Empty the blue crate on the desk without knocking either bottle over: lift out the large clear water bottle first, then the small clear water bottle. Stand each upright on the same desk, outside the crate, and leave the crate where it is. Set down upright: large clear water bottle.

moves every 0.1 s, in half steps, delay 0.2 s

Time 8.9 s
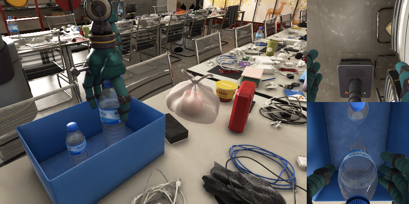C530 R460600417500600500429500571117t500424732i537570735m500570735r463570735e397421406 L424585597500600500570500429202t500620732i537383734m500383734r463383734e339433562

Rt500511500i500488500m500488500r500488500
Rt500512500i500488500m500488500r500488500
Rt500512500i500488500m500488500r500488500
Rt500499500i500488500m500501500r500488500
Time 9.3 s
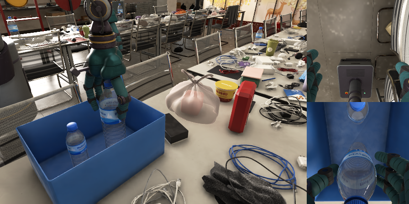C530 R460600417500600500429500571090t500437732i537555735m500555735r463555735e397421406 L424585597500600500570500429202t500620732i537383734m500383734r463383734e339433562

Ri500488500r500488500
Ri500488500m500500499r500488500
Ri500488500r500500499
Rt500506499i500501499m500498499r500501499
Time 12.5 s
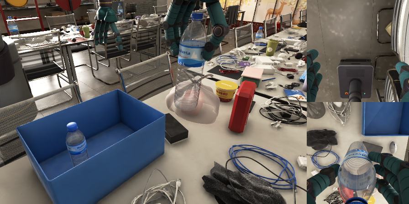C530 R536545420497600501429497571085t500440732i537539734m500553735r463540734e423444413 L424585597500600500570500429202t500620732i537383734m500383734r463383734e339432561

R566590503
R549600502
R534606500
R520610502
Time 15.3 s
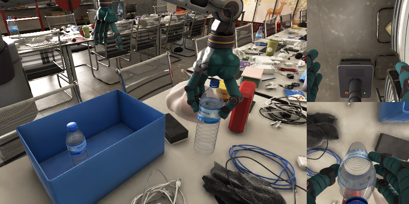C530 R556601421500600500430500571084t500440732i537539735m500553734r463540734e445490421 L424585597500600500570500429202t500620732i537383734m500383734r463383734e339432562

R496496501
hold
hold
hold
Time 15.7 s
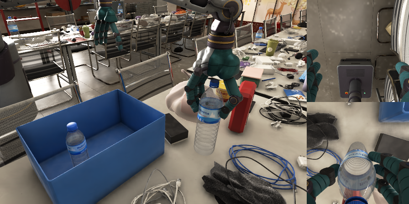C530 R556601421500600500430500571084t500440732i537539735m500553734r463540734e445490421 L424585597500600500570500429202t500620732i537383734m500383734r463383734e339432562

Rt500505499i500498499m500496499r500497499
Rt500502500i500499500m500499500r500499500
Rt500499500i500501500m500501500r500501500
Rt500499500i500502500m500502500r500502500
Rt500498500i500503500m500502500r500502500
Rt500498500i500503500m500502500r500503500
Rt500494500i500509500m500506500r500509500
Rt500487500i500518500m500511500r500519500
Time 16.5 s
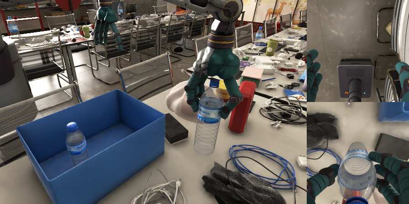C530 R556601421500600500429500571089t500438731i537541735m500555734r463541734e445490421 L424585597500600500570500429202t500620732i537383734m500383734r463383734e339432562

Rt500484500i500528500m500515500r500526500
Rt500483500i500526500m500517500r500525500
Rt500488500i500518500r500518500
Rt500494500m500506500r500509500
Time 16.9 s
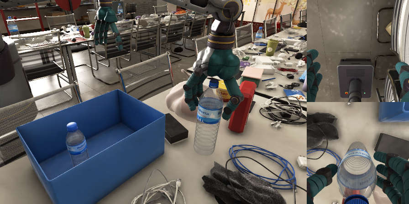C530 R556601421500600500429500571110t500427732i537559735m500566734r463559735e445490421 L424585597500600500570500429202t500620732i537383734m500383734r463383734e339432562

Rt500499500m500501500
Rt500502500
Rt500504500
hold
Rt500502500
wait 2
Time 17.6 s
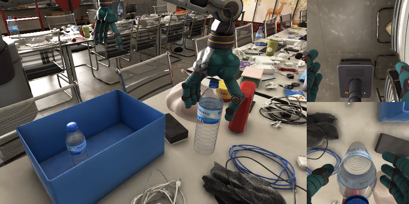C530 R556601421500600500429500571128t500420732i537576735m500577735r463576735e445490421 L424585597500600500570500429202t500620732i537383734m500383734r463383734e339432562

R496478501
R496458501
R494428500
R489408499
R477396494
R460400492
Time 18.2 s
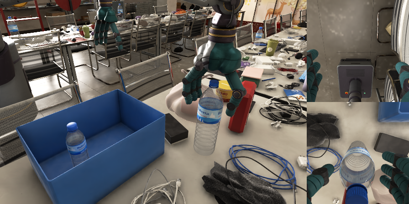C530 R556594421500600500429500571128t500420732i537576735m500577735r463576735e444486421 L424585597500600500570500429202t500620732i537383734m500383734r463383734e339432562

R436422484
R418444479
R404466475
R396476474
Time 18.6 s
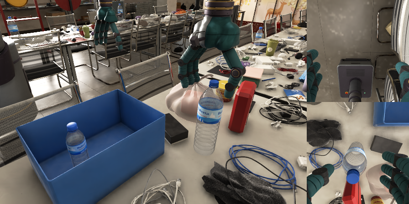C530 R549575419501600499430501571128t500420732i537576735m500577735r463576735e437466417 L424585597500600499570500429202t500620732i537383734m500383734r463383734e339433562

R389488472
R389494472
R389500472
R389504472
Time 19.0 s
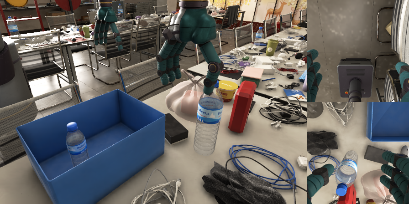C530 R531571415502600499429502571128t500420732i537576735m500577735r463576735e421444409 L424585597500600499571500429202t500620732i537383734m500383734r463383734e339433562

R389508472
R391510471
R391512471
R391514473
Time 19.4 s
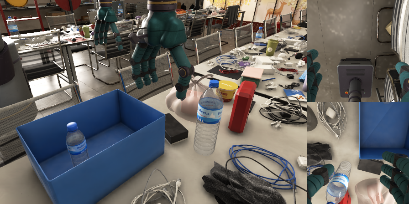C530 R506573408503600499429502571128t500420732i537576735m500577735r463576735e406429405 L424585597500600499570500429202t500620732i537383734m500383734r463383734e339433562

R391516473
R391514473
R391514473
R391514473
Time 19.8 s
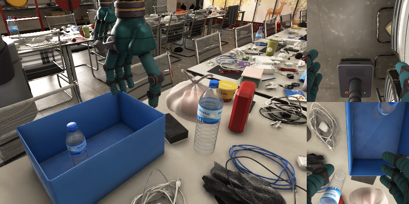C530 R484576402502600499429502571128t500420732i537576735m500577735r463576735e394419405 L424585597500600499570500429202t500620732i537383734m500383734r463383734e339433562

R391514471
R391514473
R391514473
R394514474
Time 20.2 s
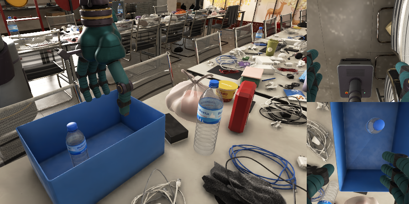C530 R462580397502600500429502571128t500420732i537576735m500577735r463576735e383412407 L424585597500600499570500429202t500620732i537383734m500383734r463383734e339433562

R404512475
R419510481
R440506487
R459504490
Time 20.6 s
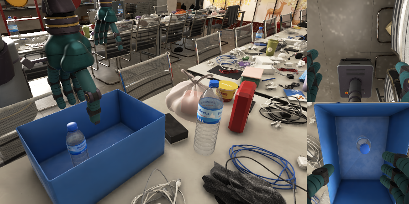C530 R441584391502600500429501571128t500420732i537576735m500577735r463576735e375407409 L423585597500600499570500429202t500620732i537383734m500383734r463383734e339433562

R477500494
hold
hold
hold
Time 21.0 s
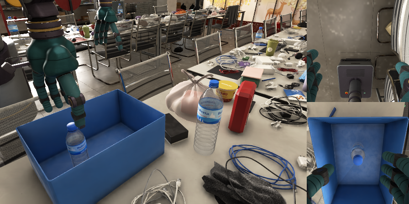C530 R432586389501600500429501571128t500420732i537576735m500577735r463576735e372406410 L424585597500600500570500429202t500620732i537383734m500383734r463383734e340433562

hold
R497496499
R497500499t500504500i500497500m500496500r500496500
R497514499t500510500i500491500m500490500r500491500
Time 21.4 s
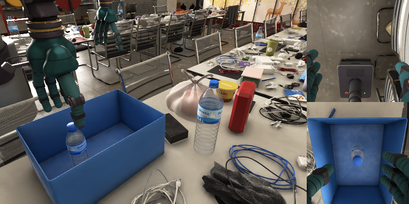C530 R432586389500600500429500571128t500420732i537576735m500577735r463576735e373406410 L424585597500600500570500429202t500620732i537383734m500383734r463383734e339433562

R499534498t500512500i500489500m500488500r500488500
R501560497i500489500m500488500r500488500
R499580498t500508500i500488500m500488500r500488500e557550449
R497592499t500511500i500488500m500488500r500488500
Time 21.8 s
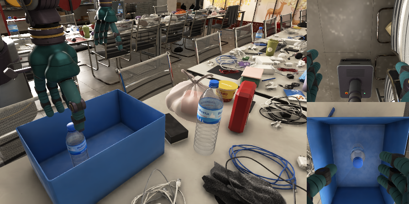C530 R432591388500600500429500571109t500429732i537567735m500567735r463567735e375408408 L423585597500600500570500429202t500620732i537383734m500383734r463383734e339433562

R497588499t500511500i500490500m500495500r500495500
R496576501t500510500i500495500m500495500r500495500
R496558501t500505500i500497500r500497500
R496538499t500501500m500499500r500499500
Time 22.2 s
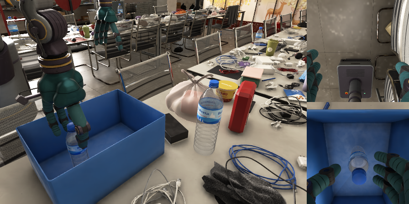C530 R433611388499600501429499571087t500440732i537554735m500556735r463556735e388419397 L424585596500600500570500429202t500620732i537383734m500383734r463383734e339433562

R497522499t500503500i500497500m500498500r500497500
R497508499t500501500i500499500m500499500r500499500
Rt500504500i500498500m500498500r500498500
Rt500501500i500501500m500499500r500499500
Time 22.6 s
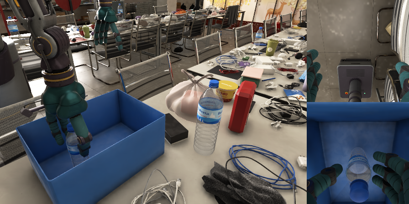C530 R432619388500600500429500571081t500444732i537552735m500553735r463553735e396426394 L424585597500600500570500429202t500620732i537383734m500383734r463383734e339433562

Rr500500499
Rr500501500
Rr500501500
R499498498
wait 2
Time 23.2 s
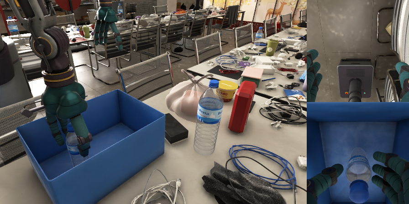C530 R432619388500600500429500571078t500446732i537552735m500552735r463553734e396426395 L424585597500600500570500429202t500620732i537383734m500383734r463383734e339433562

hold
Rt500504500i500495500m500496500r500496500
Rt500510500i500490500m500490500r500491500
Rt500512500i500487500m500488500r500488500
Rt500512500i500487500m500488500r500488500
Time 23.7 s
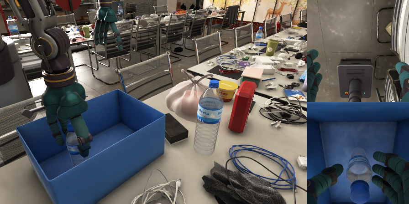C530 R433619388500600500429500571077t500446732i537552735m500552735r463552735e396427395 L424585597500600500570500429202t500620732i537383734m500383734r463383734e339433562

Rt500512500i500487500m500501500r500488500
Rt500499500i500487500r500488500
Rt500498499i500487499r500488500
Ri500488499r500488500
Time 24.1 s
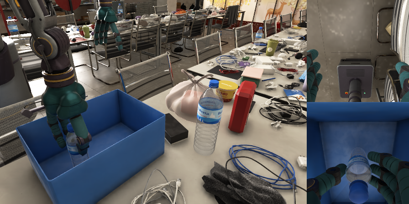C530 R433619388500600500429500571059t500456732i537538735m500544735r463539735e396427395 L424585597500600500570500429202t500620732i537383734m500383734r463383734e339433562

Ri500494500r500489500
Ri500495500r500495500
Rt500501500i500499500m500499500r500499500
Rt500507498i500497498m500495499r500498498
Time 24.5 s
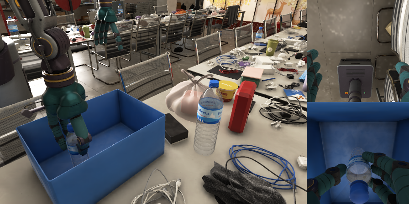C530 R433619388500600500429500571062t500455732i537522735m500546735r463524735e396427395 L424585597500600500570500429202t500620732i537383734m500383734r463383734e339433562

Rt500514497i500495497m500492498r500494497
Rt500516496i500493497m500492498r500492497
R497490499i500493498
R497476499t500514496i500492498m500491498r500492498
R498454501
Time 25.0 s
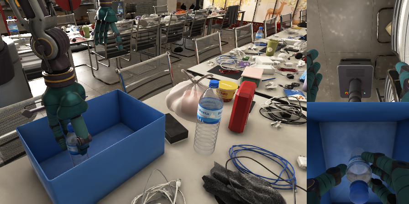C530 R433619388500600500429500571058t500458731i537521734m500544734r463522734e396427395 L424585597500600500570500429202t500620732i537383734m500383734r463383734e339433562

R498426501
R501400502
R506386500
R515382500
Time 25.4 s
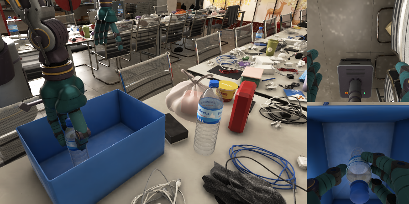C530 R433612388500600500430501571058t500458731i537520734m500544734r463522734e390421397 L424585597500600500570500429202t500620732i537383734m500383734r463383734e339433562

R527384498
R537388499
R552394499
R564402497
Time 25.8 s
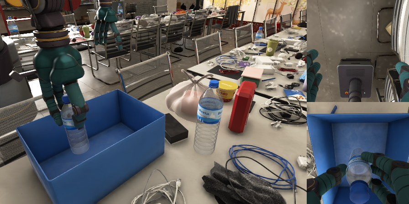C530 R436588388501600499430501571057t500458731i537520734m500544734r463521734e376408407 L423585597500600499571500429202t500620732i537383734m500383734r463383734e339433562

R580414496
R593428496
R601444496
R606456497
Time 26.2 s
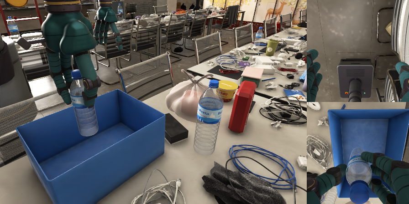C530 R449569388500600500430500571057t500458731i537520734m500544734r463521734e371405412 L424585597500600500570500429202t500620732i537383734m500383734r463383734e339433562

R610470497
R612478497
R612490497
R612496497
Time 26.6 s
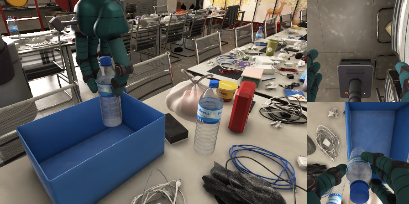C530 R472560387498600500429499571057t500458731i537520734m500544734r463521734e381411407 L424585597500600500570500429202t500620732i537383734m500383734r463383734e339433562

R612506497e577568470
R611512495
R610524495
R606536498
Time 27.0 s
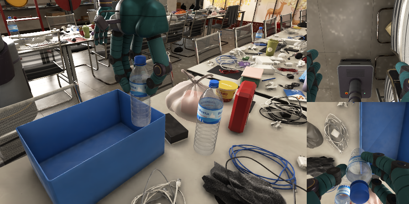C530 R496560386498600501430498571057t500458731i537520734m500544734r463521734e397424400 L424585597500600500570500429202t500620732i537383734m500383734r463383734e339433562

R598550499
R587564498
R572578495
R558590497
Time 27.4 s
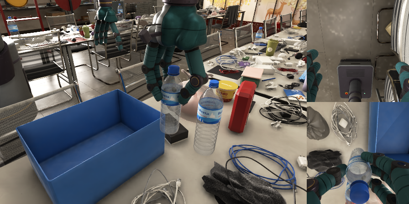C530 R518568386497600501430497571057t500458731i537520734m500544734r463521734e415443398 L424585597500600500570500429202t500620732i537383734m500383734r463383734e339432562

R539600498
R523606499
R510606497
R502602499
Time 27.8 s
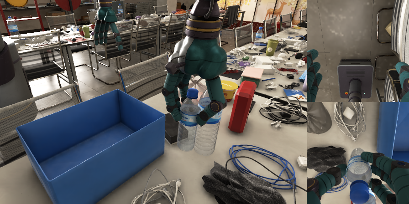C530 R531588385497600501430497571057t500458731i537520734m500544734r463521734e428463398 L424585597500600500570500429202t500620732i537383734m500383734r463383734e339432562

R497588499
R496570499
R496544499
R496524499
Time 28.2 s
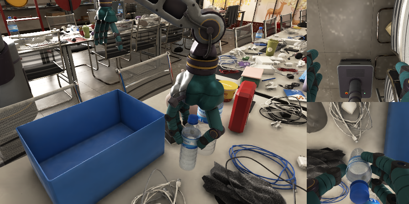C530 R533608385498600501430498571057t500458731i537520734m500544734r463521734e433475397 L424585597500600500570500429202t500620732i537383734m500383734r463383734e339432562

R496506499
hold
hold
hold
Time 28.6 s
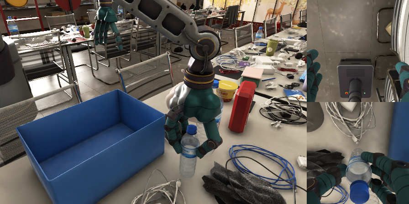C530 R533618385500600500430500571057t500458731i537520734m500544734r463521734e434479397 L424585597500600500570500429202t500620732i537383734m500383734r463383734e339432562

R496492499
hold
R496490499
hold
hold
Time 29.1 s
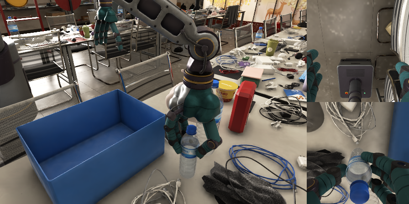C530 R533618385500600500429500571057t500458731i537520734m500544734r463521734e434479397 L424585597500600500570500429202t500620732i537383734m500383734r463383734e339433562

hold
R496494501
R496498501
R496502499
R496504499
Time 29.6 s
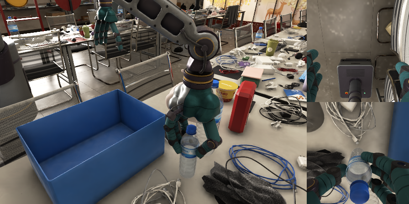C530 R533618385500600500429500571057t500458731i537520734m500544734r463521734e434478397 L424585597500600500570500429202t500620732i537383734m500383734r463383734e339433562

R496504499
R496504501
R496492501
hold
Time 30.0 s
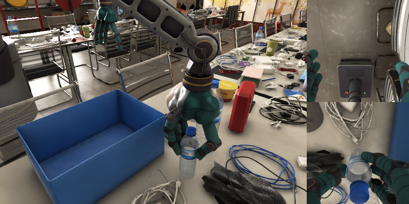C530 R533620385500600500430500571057t500458731i537520734m500544734r463521734e434480397 L424585597500600500570500429202t500620732i537383734m500383734r463383734e339432562

hold
hold
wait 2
R498496501t500507498i500497499m500495499r500497499
Rt500499500i500499500m500499500r500499500
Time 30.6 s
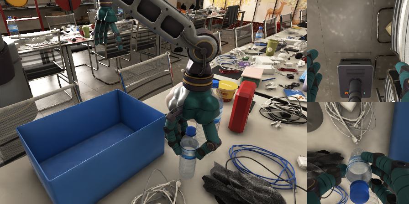C530 R533620385500600500429500571057t500458731i537520734m500544734r463521734e434479397 L424585597500600500570500429202t500620732i537383734m500383734r463383734e339433562

Ri500501500m500501500r500501500
Rt500499500i500502500m500502500r500502500
Rt500499500i500503500m500503500r500503500
Rt500497500i500503500m500503500r500503500
Rt500491500i500513500m500508500r500513500
Rt500486501i500527500m500513500r500528500
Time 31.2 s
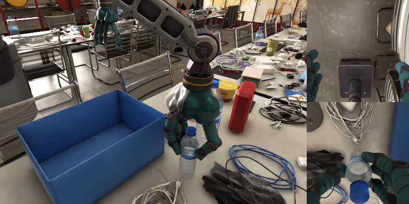C530 R533620385500600500429500571062t500456731i537521734m500547735r463523734e434480397 L424585597500600500570500429202t500620732i537383734m500383734r463383734e339433562

Rt500482501i500535500m500516500r500526500
R496494499t500481500m500518500r500526500
Ri500517500m500512500r500517500
Rt500493500m500505500r500510500
